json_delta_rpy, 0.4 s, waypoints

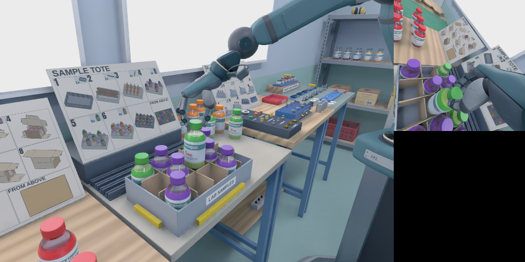R 608 -268 188, 0 0 -100, 89 -46 0, 28, tips 16 24 124, 21 68 126, 4 66 125. Base. Camera 888 293 412, -42 -83 -37, -90 44 3

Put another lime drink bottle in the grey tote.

{"arm": {"position": {"x": 0.3, "y": 0.2, "z": -9.3}, "rotation": {"roll": 0.1, "pitch": -0.1, "yaw": 0.1}, "grip": 0.14, "thumb": {"thumb_x": 0.0, "thumb_y": 21.0, "thumb_z": -6.0}, "index": {"index_x": -0.7, "index_y": -14.6, "index_z": -4.1}, "middle": {"middle_x": 0.5, "middle_y": -5.2, "middle_z": -2.2}}}
